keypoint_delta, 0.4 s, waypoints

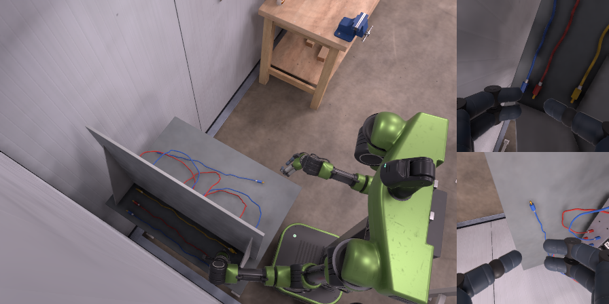R 238 1628 666, -58 81 8, -47 -26 -84, 24, tips 0 -21 130, 12 20 130, -12 20 131. L -89 1715 201, -11 99 -6, 28 9 96, 24, tips 0 21 129, 12 -20 130, -12 -20 130. Base. Camera 2692, -3 91 42, 100 3 0

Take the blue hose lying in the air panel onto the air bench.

R500500500502501503498499496t500499500i500500500m500500500 L520602469502503494492497488t500500500i500500500m500500501 B500500500
